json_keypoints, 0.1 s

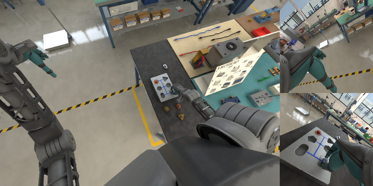R 250 -425 52, 4 0 -100, 96 -29 3, 8, tips 16 31 124, 16 63 125, 7 45 63, -10 43 56. L 642 154 478, 0 0 -100, -100 0 0, 96, tips 15 12 123, 21 -106 124, 4 -106 125, -13 -107 122. Base. Camera 202 -31 834, 25 -18 -95, -59 -81 0
{"right": {"points": [246.1, -425.1, 172.1, 237.2, -420.7, 51.7, 263.7, -428.7, 52.6], "thumb": [15.7, 31.0, 124.1], "index": [15.7, 63.1, 125.3], "middle": [6.7, 44.6, 62.7], "ring": [-10.0, 43.0, 55.7]}, "left": {"points": [641.7, 153.6, 597.6, 583.7, 153.6, 477.6, 699.7, 153.6, 477.6], "thumb": [15.1, 12.0, 123.1], "index": [21.1, -105.7, 124.2], "middle": [4.0, -106.2, 125.3], "ring": [-12.5, -106.9, 121.5]}, "base": [0.0, 0.0, 0.000]}

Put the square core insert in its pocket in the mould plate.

{"right": {"points": [246.0, -425.2, 171.0, 237.5, -420.8, 50.6, 263.6, -428.7, 51.5], "thumb": [15.8, 30.0, 124.1], "index": [15.7, 64.1, 125.3], "ring": [-10.0, 42.6, 56.0]}, "left": {"points": [641.7, 153.6, 597.9, 583.7, 153.6, 477.9, 699.7, 153.6, 477.9]}}
